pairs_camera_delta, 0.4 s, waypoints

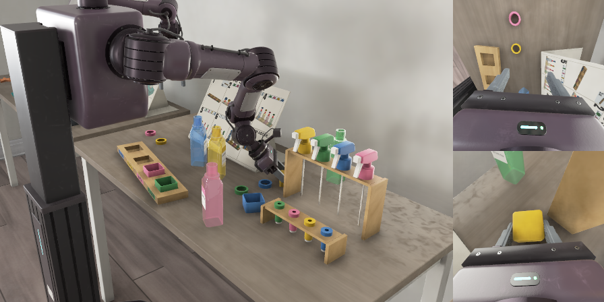R 201 90 1453, 70 67 22, -9 40 -91, 58. L -209 -257 1707, 0 92 40, 88 -19 43, 80. Base. Camera 679, 0 -92 -40

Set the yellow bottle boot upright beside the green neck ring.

R: position x=-1 y=-39 z=-16 grip=-6 | L: position x=+0 y=+0 z=+0 rotation rx=+0.1 ry=+0.0 rz=+0.0 | base forward=+0 left=+0 turn_left=+0.0
